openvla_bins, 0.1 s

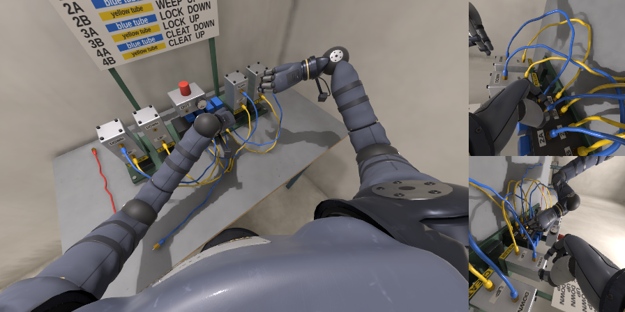R 107 -260 578, -59 -27 76, -73 58 -36, 12, tips 15 28 124, 15 66 125, 7 44 75, -10 40 66, -21 39 60. L -57 -120 658, -36 3 93, -78 53 -33, 2, tips 15 -35 124, 16 -57 125, 6 -45 62, -10 -43 56, -22 -42 51. Base. Camera 600, 0 -53 -85

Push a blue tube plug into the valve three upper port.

128 128 128 128 128 128 30 128 128 128 128 128 128 128 128 128 128 128 128 128 128 128 127 127 128 126 128 125 0 128 128 128 128 128 128 128 128 128 128 128 128 128 128 128 128 128 128
